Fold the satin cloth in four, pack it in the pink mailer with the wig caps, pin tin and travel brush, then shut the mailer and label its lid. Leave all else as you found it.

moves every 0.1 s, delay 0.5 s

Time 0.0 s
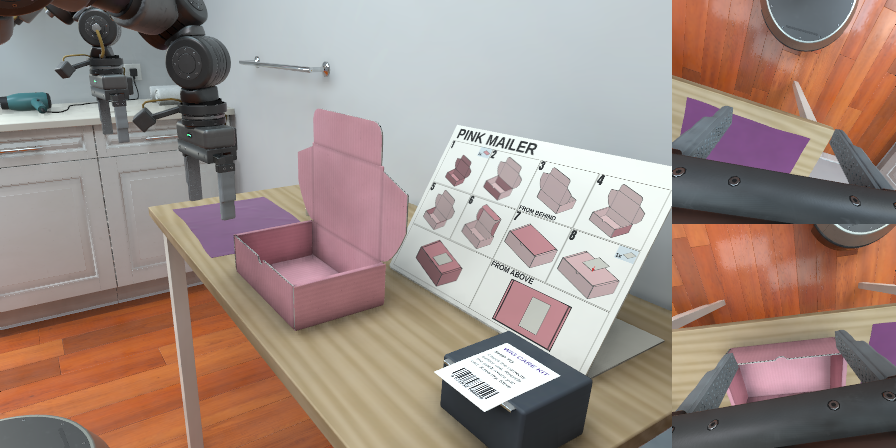C520 R450566446500600500440500580110e414481398 L382554529500600500440500580110e335470571

hold
B503500496
B510500484
B520499469
R502501499 B529499455
L503501499 B537498444
B543498435
R500501499 B546497431
B547497428
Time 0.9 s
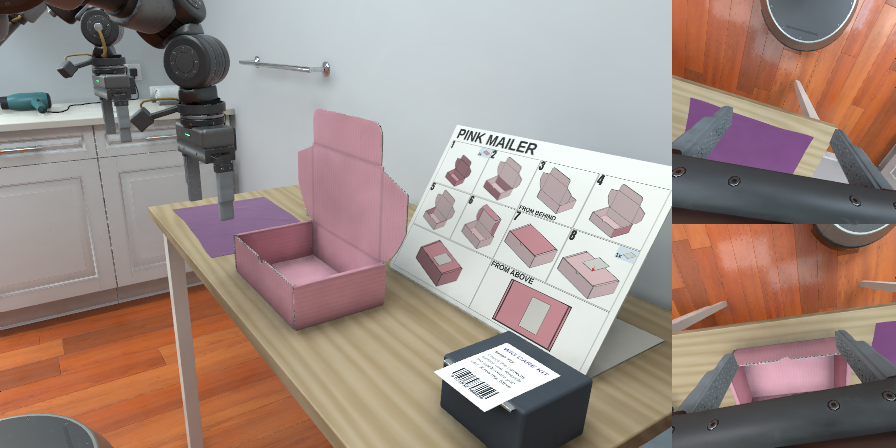C520 R451566441500600500444500583110e413481395 L387553528500600500444500583110e343470572

B545497431
L500500499 B541498438
R499499500 B535498447
B527499459
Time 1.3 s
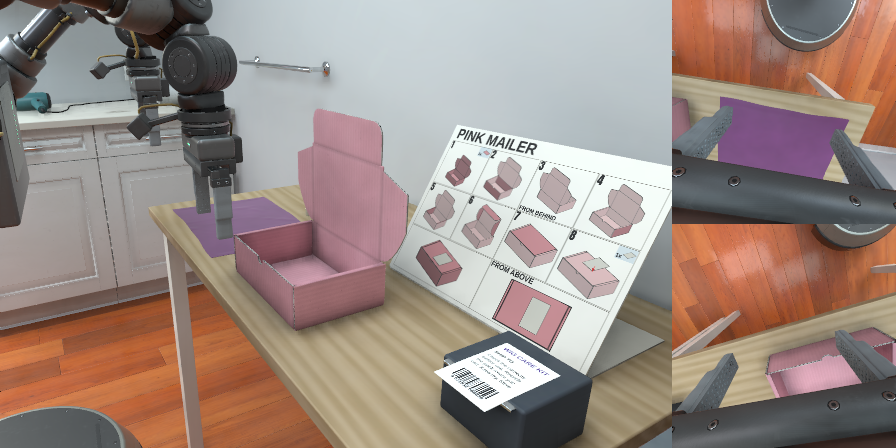C520 R456566422500600500460500592110e409482383 L409554519500600500460500592110e374470571

R499498501 L498499501 B518499473
B508499488
R499498502 L498499502
hold
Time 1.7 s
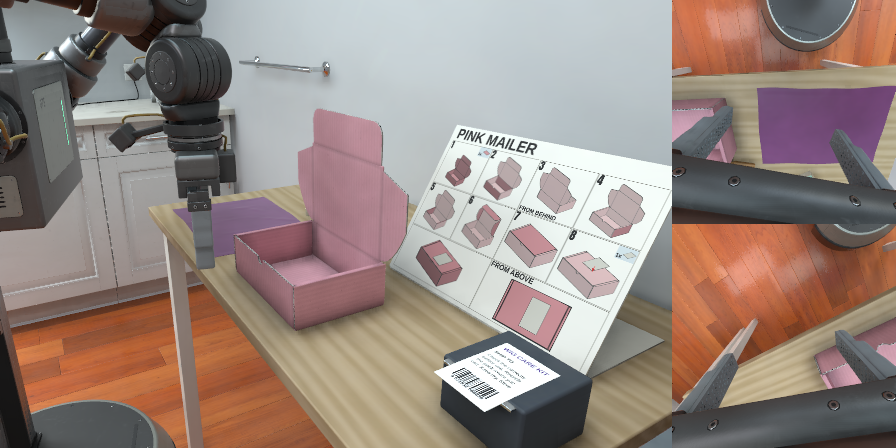C520 R458567404500600500477500597110e405482375 L428554507500600500477500597110e398470566

hold
hold
R501501500
hold
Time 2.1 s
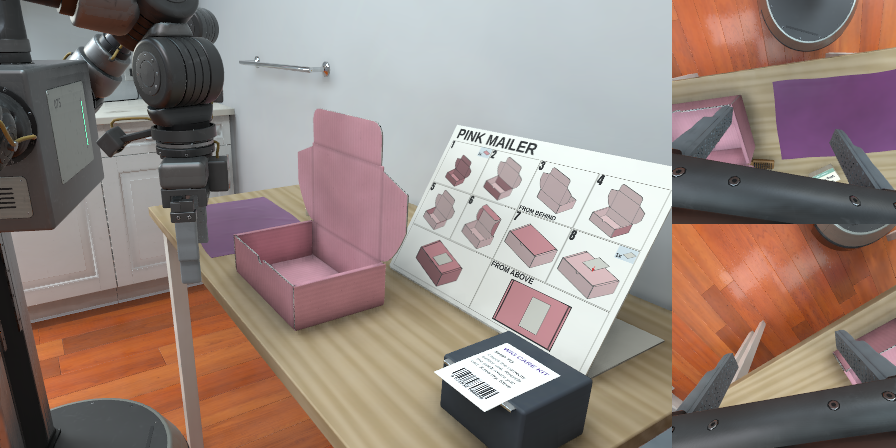C520 R457566396500600500484500599110e402482371 L435554502500600500484500599110e412470561

hold
L509499516500496500492 B500500500
L520499530500492500483
L527499538500489500500
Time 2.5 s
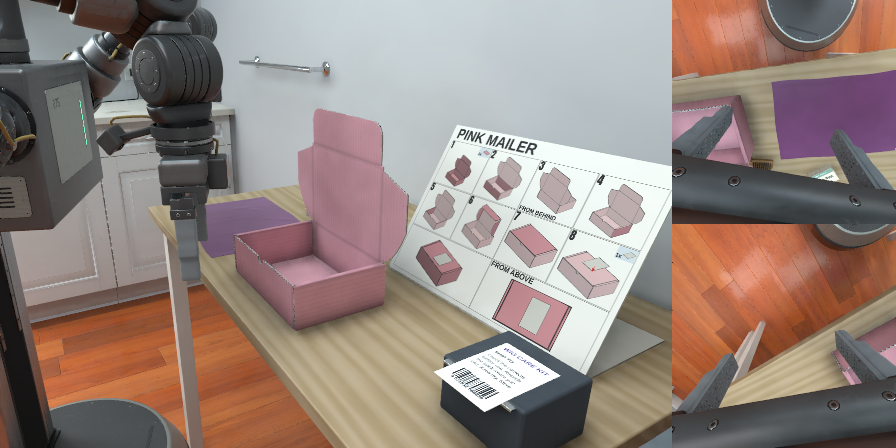C520 R457566397500600500483500599110e402481371 L434554503500600500483500599110e412470562

L527500537500489500480
L527499534500489500500
L527499530500489500492
L529499527500487500500
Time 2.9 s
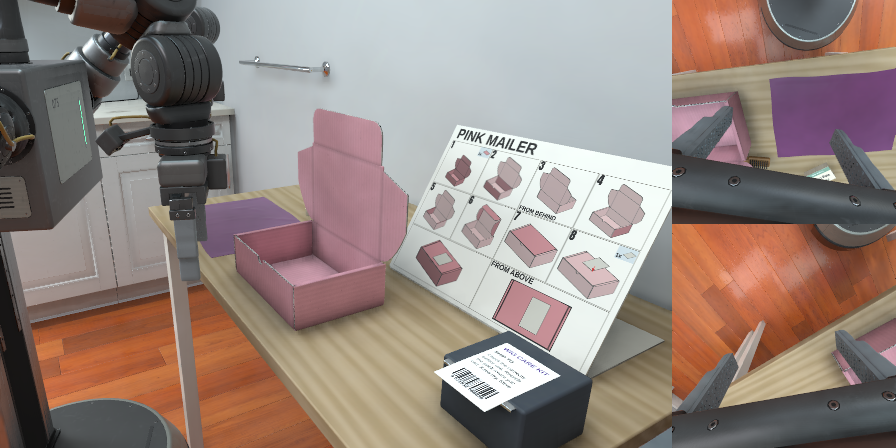C520 R457566397500600500483500599110e402481371 L436553506500600500480500598110e412470563

L532501526500484499492e502503504
L532503526500483499500
L531504526501483499491
L531505526501482500500
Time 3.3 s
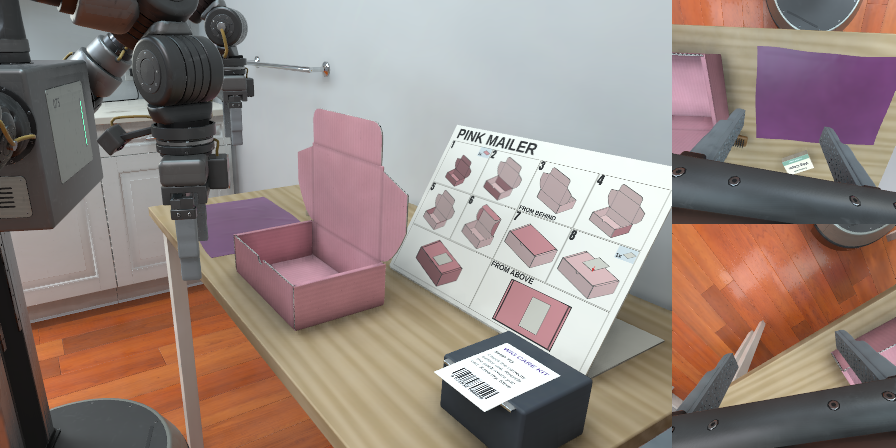C520 R457566397500600500483500599110e402481371 L448553521500600500465500594078e413471573

L529506523500484500500
L519504515500490499500
L508502506500496499500
hold
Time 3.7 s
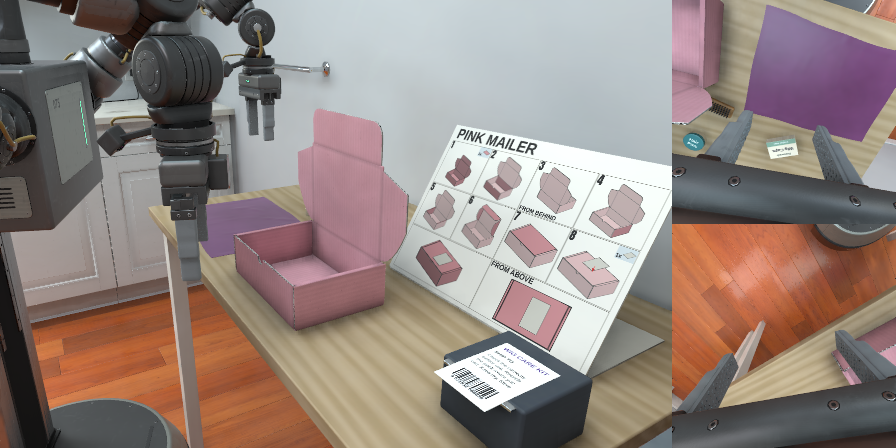C520 R457566397500600500483500599110e402481371 L462554534500600500442500581060e415474577

L499499499
hold
hold
hold
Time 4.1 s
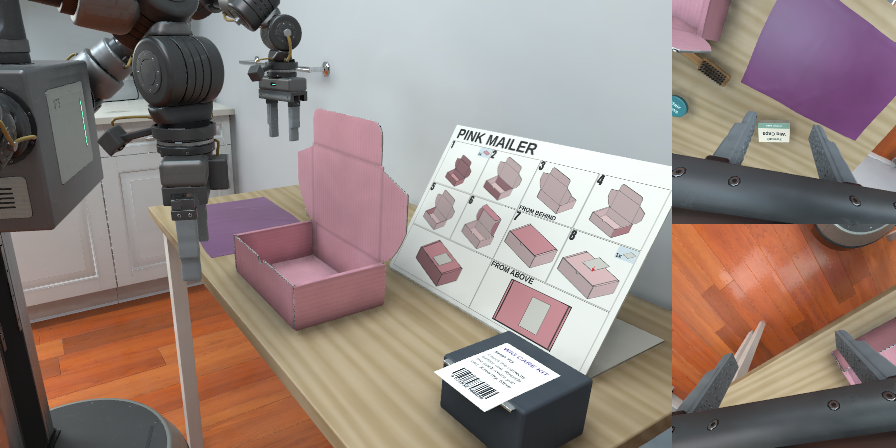C520 R457566397500600500483500599110e402481371 L470556540500600500430500572060e418477577

hold
R499500499501500499500
R499500497502499499500
R498500496502498499500
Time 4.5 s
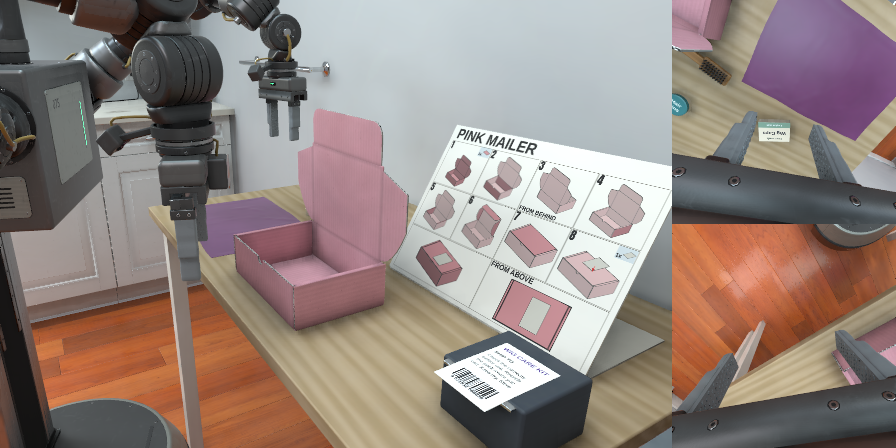C520 R457566397500600500483500599110e402481371 L470556540500600500430500571060e418477577

R497500495503498498500
R496501495504497497500e486507488
R496501494505496496500e484508487
R496502494506495496500e483511485
R496504495507494496500e482516484
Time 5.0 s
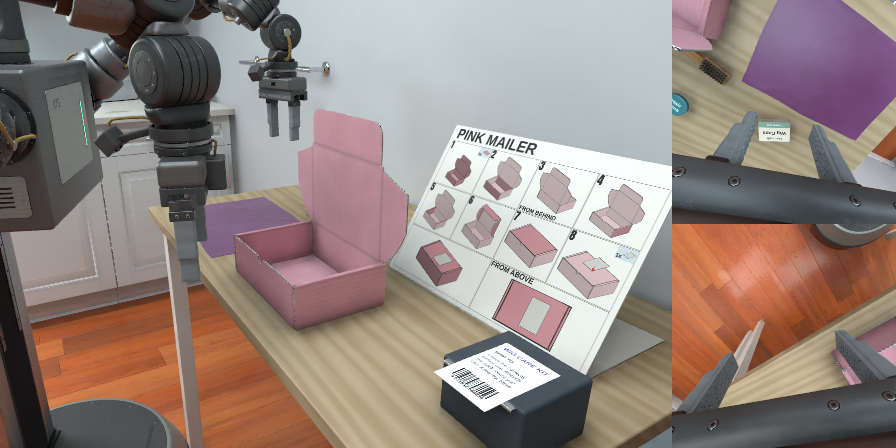C520 R457566397501600501483499599110e401482370 L470556540500600500430501571060e418477577

R497506496508493495500e481520483
R497507499509492494500e481523482
R498507502509491493500e482526481
R499508505510490492500e484530481
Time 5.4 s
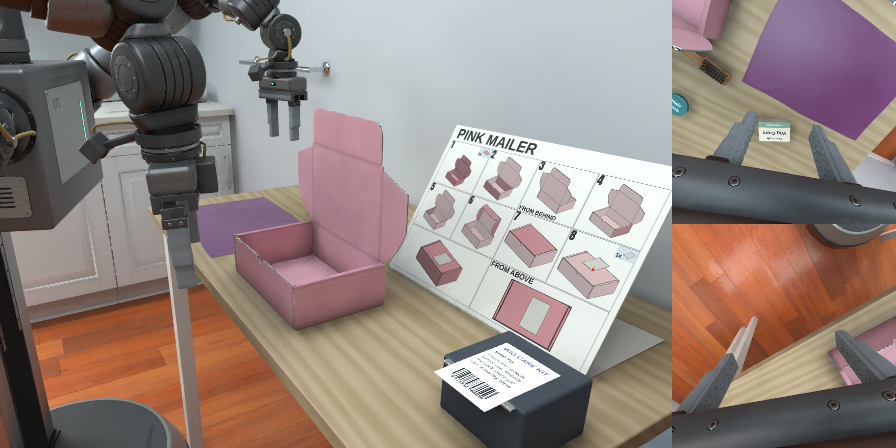C520 R455567394505600508477493597110e394487364 L470556540500600500430501571060e418477577

R501510509511488491500e486534482
R503511514511486490500
R505511519511485489500
R507509525511484488500
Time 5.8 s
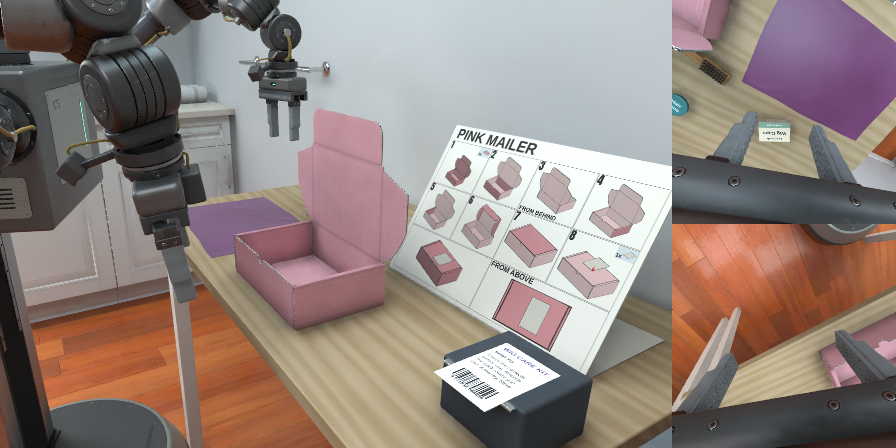C520 R454569393511597521466484593110e387496356 L470556540500600500430501571060e418477577

R509508532511482486500e504544492
R510506539511480485500e510547494
R511503545511478484500e517546498
R510500551510477484500e523542503
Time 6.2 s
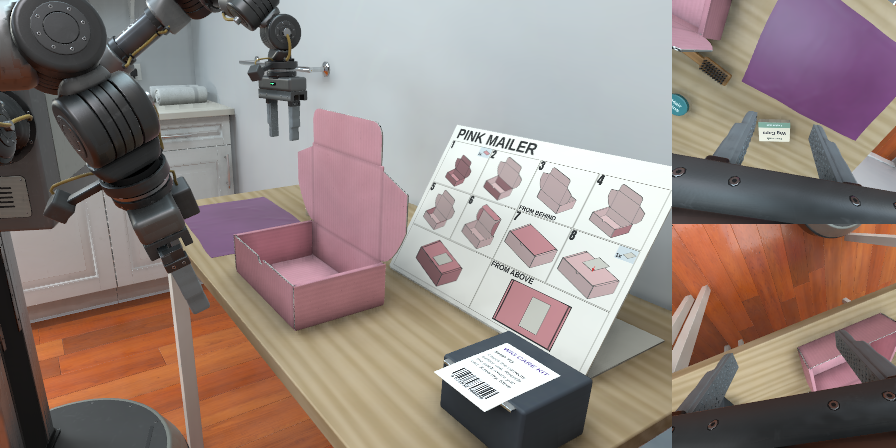C520 R454573396518591536450476583110e383507351 L470556540500600500430501571060e418477577

R508498557510475484500e530539507
R505495562509474484500e536534512
R501492567508472483500e543529517
R496489569507471483500e547523522
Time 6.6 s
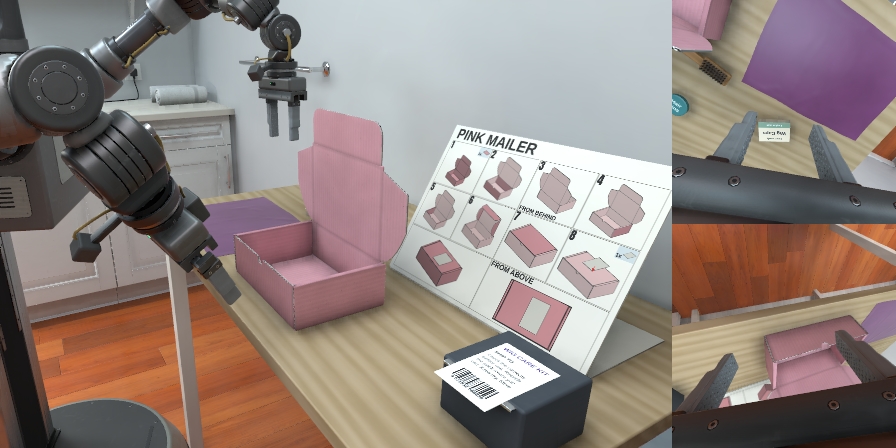C520 R458576411522578558423477560110e386530347 L470556540500600500430501571060e418477577

R490486571506470483500e551515527
R484484570504469482500e553506531
R480483566502468481500e553497535
R476483561500467481500e552488539
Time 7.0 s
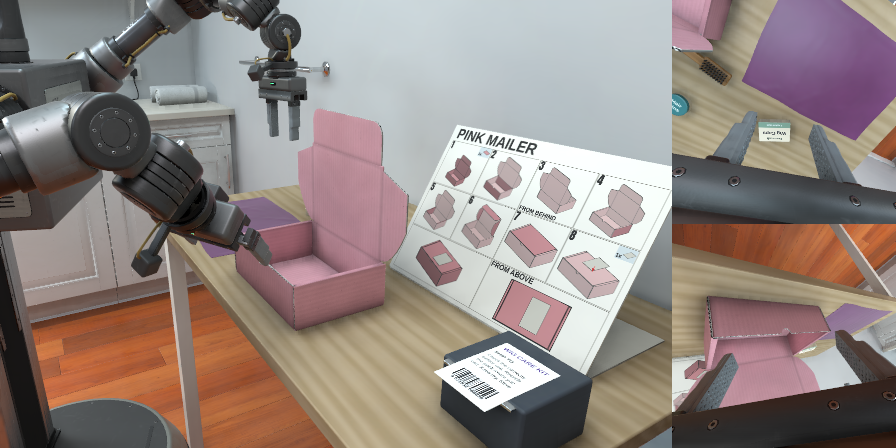C520 R461575435514565575404492525110e401544352 L470556540500600500430500571060e418477577

R472484556498468480500e549479542
R470487549497469480500e544471542
R469489542496470480500e538465542
R469493535494470480500e533460545
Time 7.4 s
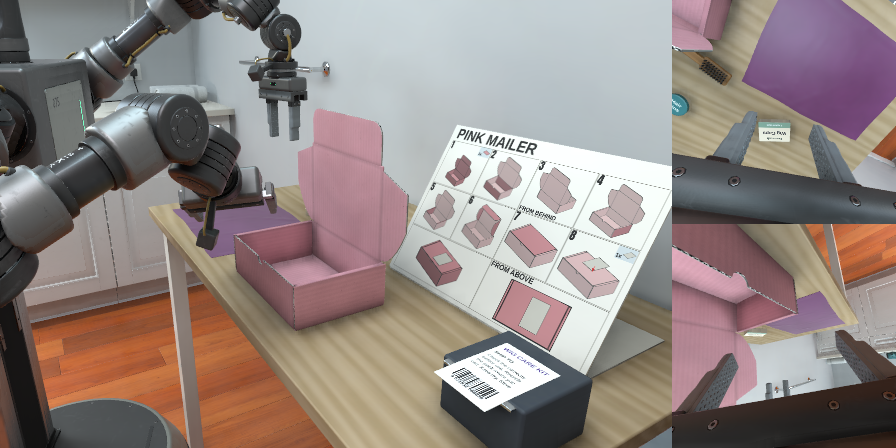C520 R457570461498558581402513488110e417548361 L470556540500600500430500571060e418477577

R472496528493471481500e526455545
R474499522491473481500e520453544
R477501515490475482500e513452543
R480502509490476483500e507451541
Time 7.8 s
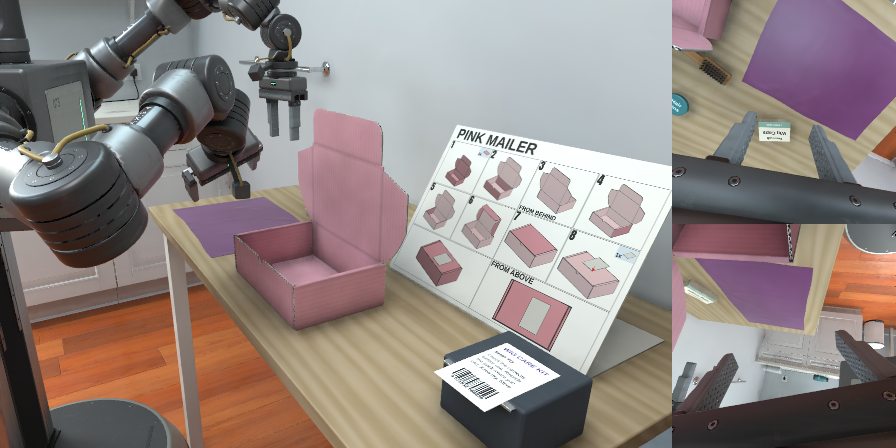C520 R446564484478563574425538445110e438540378 L470556540500600500430500571060e418477577

R483504505489478483500e502452539
R488505501489480484500e497454537
R492505498489482486500e493457534
R495503496489484487500e491459532
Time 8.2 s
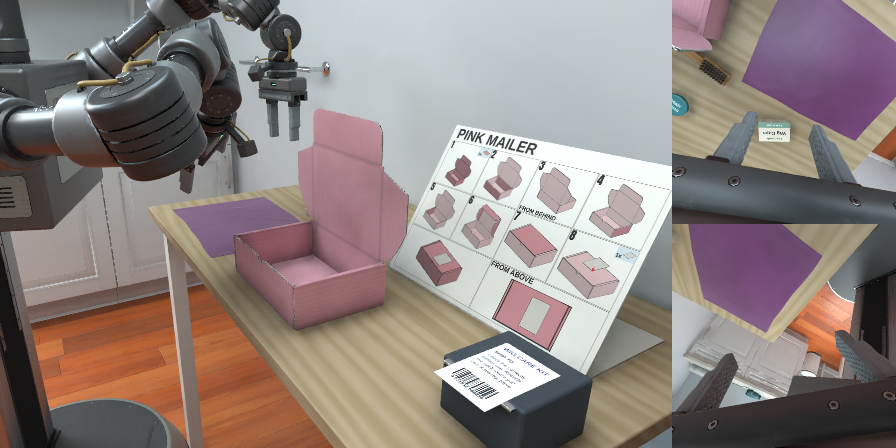C520 R433563498471580553472546416110e450517401 L470556540500600500430500571060e418478577

R497503494489486488500e489464530
R499503493489488489500e487468527
R500502492490489490500e486472523
R501501492492491492500e487476519
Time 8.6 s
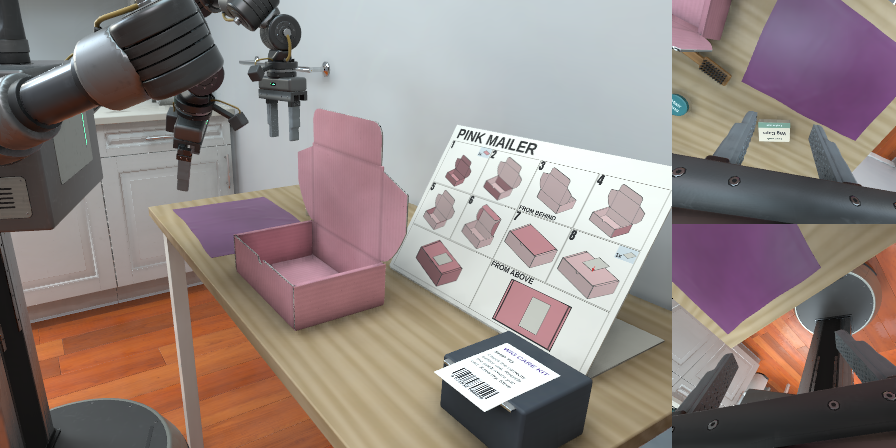C520 R427564499478592531510534406110e450498417 L470556540500600500430500571060e418477577

R502500493493493493500e489480516
R502500494494494495500e490484514
R502500495495496496500e492488511
R502500497497497497500e494492507
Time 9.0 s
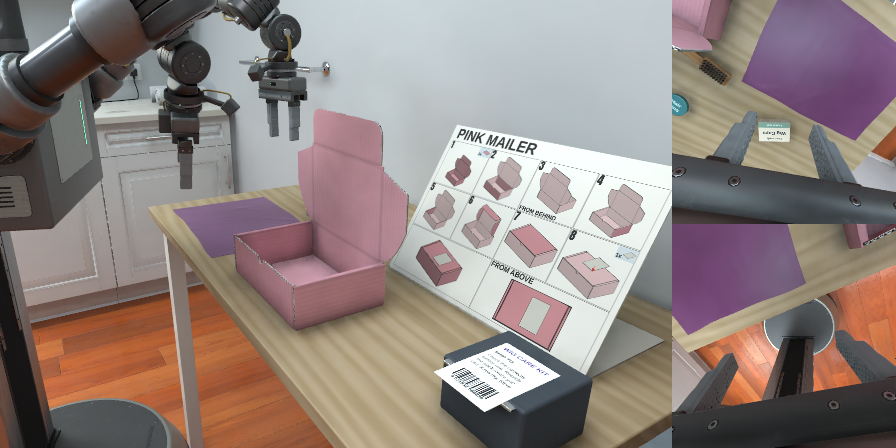C520 R426566497490599513533515407110e444485428 L470556540500600500430501571060e418478577

R501500498
hold
hold
hold
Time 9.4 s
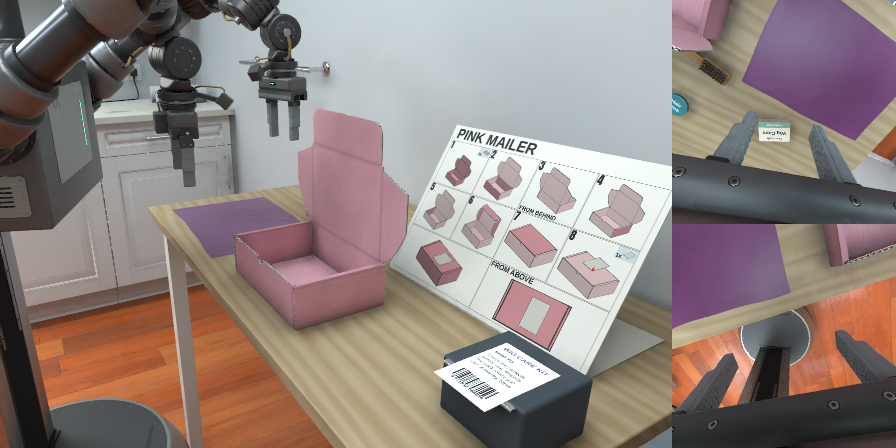C520 R427566494497600503543504410110e441479433 L470556540500600500430501571060e418477577

R500499500499500500500
R500499500499500500496
R500501501 L500502500500494500500
R500503502500500500492 L500504500500487500503
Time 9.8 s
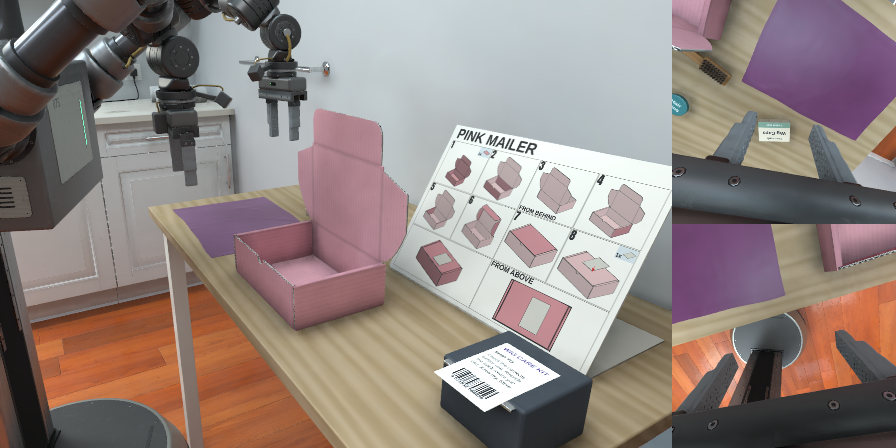C520 R427566493500600501545501411110e439477434 L470556540500600500430501571060e418477577

R501505502 L500506500500482500500e502503500
R502505502500500500496 L500507500500481500497e503503501
R502505502 L500507500500481500500
R502505502500500500497 L500507500500481500493
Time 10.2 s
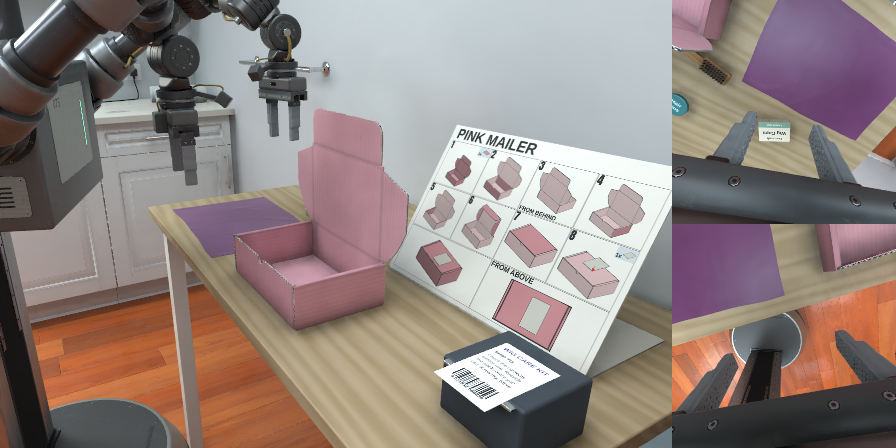C520 R427566493500600500545500411110e439476435 L470556540500600500430501571060e418477577

R502506503 L501507501500481500500
R502506503500500500496 L501507501500481500500e501503500
R502505503 L501507501500482500500e501501500
R501505502500500500496 L500507500500482500500e503504501
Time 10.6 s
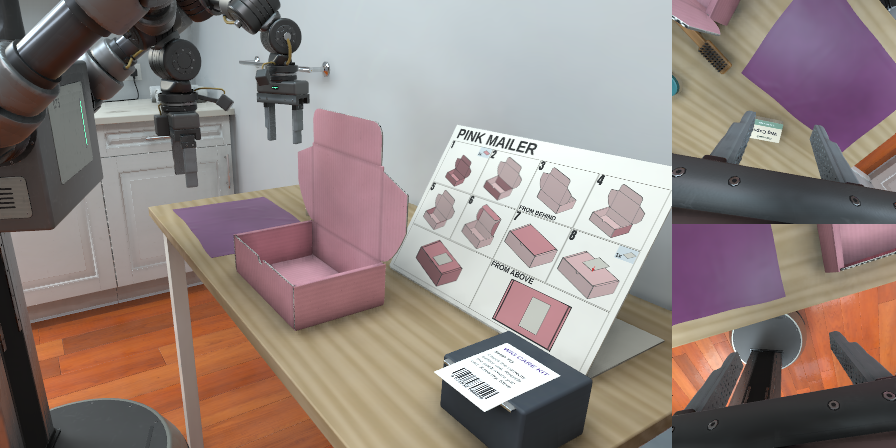C520 R428568494500600500545500411098e440478436 L470558540500600500416500554062e419479577

R502505502 L501508500500481500500
R502506503500500500496 L501509501500481500497
R502506503 L501509501500481500507
R501506502500500500496 L501508501500481500506
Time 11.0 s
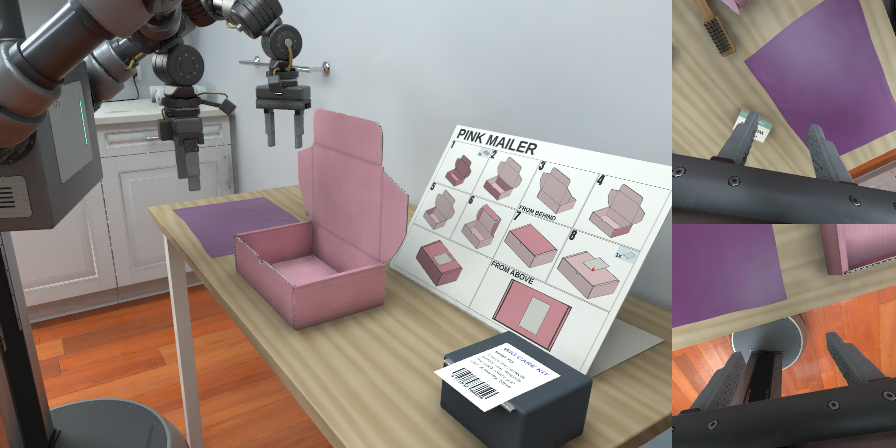C520 R429570495500600500545500411091e442480438 L471561540500600500403500526055e421481578

R500507502 L501508500500481500500e503505501
R501507502500500499496 L501508500500482500500e502504501
R501507502 L501508501500482500500e502504501
R502507502500501500496 L501509501500481500500e501502501
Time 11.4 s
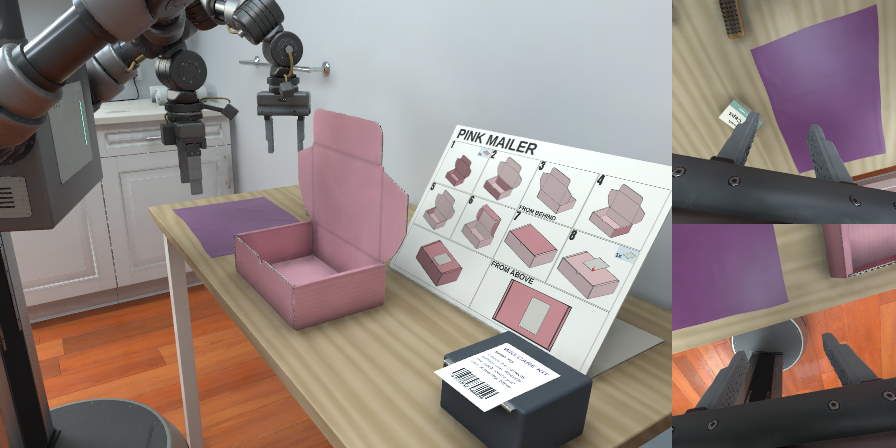C520 R429572496500600500545500411083e443481439 L471564540500600500400500502054e422484579

R502507502 L500509501500481500500e502503501
R501507502500500500497 L500509500500482500497e503506503
R501507502 L500509500500482500500
R502507503500500500496 L500509501500481500500
